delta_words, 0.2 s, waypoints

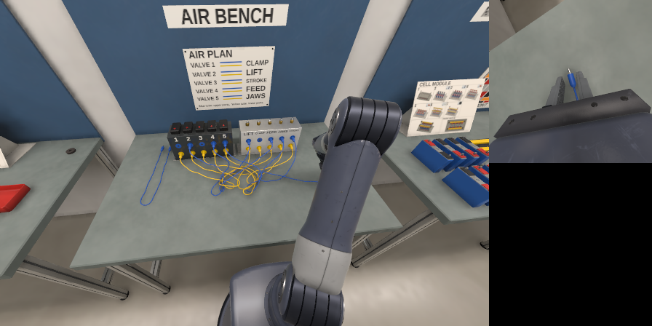R 409 615 495, 51 86 -5, -10 0 -99, 26. Base. Camera 657, 0 72 69, 100 0 0

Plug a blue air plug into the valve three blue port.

R left 1 down 20 ccw 1
